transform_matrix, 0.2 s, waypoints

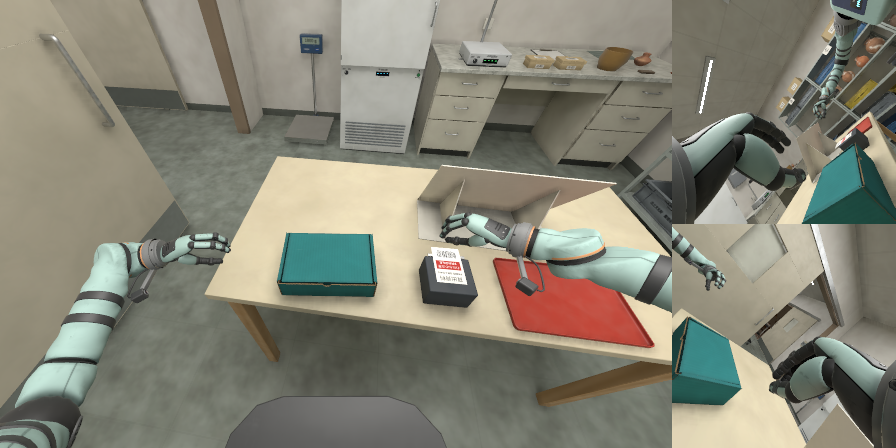R 452 -244 1017, 37 44 -82, 52 63 57, 2, tips 13 32 104, 18 47 105, 4 46 105. L 434 256 976, 18 -80 -57, -13 56 -82, 35, tips 13 -16 104, 18 -64 105, 3 -63 105. Base. Head 0 45. Camera 101 -1 1448, 67 0 -74, 0 -100 0
right matrix: -0.765 0.524 0.374 0.452 0.644 0.628 0.436 -0.244 -0.007 0.574 -0.819 1.017; gripper: 0.002; thumb: 0.013 0.032 0.104; index: 0.018 0.047 0.105; middle: 0.004 0.046 0.105
left matrix: -0.975 -0.125 0.182 0.434 -0.220 0.559 -0.799 0.256 -0.001 -0.820 -0.573 0.976; gripper: 0.035; thumb: 0.013 -0.016 0.104; index: 0.018 -0.064 0.105; middle: 0.003 -0.063 0.105
base: 0.000 0.000 0.000
head: -0.001 0.781

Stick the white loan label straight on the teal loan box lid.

right matrix: -0.759 0.534 0.373 0.452 0.652 0.624 0.431 -0.243 -0.003 0.570 -0.822 1.017; thumb: 0.013 0.032 0.105
left matrix: -0.975 -0.118 0.187 0.434 -0.221 0.560 -0.799 0.257 -0.010 -0.820 -0.572 0.976; thumb: 0.013 -0.015 0.104; index: 0.018 -0.064 0.106; middle: 0.003 -0.064 0.105
base: 0.021 0.014 -0.166
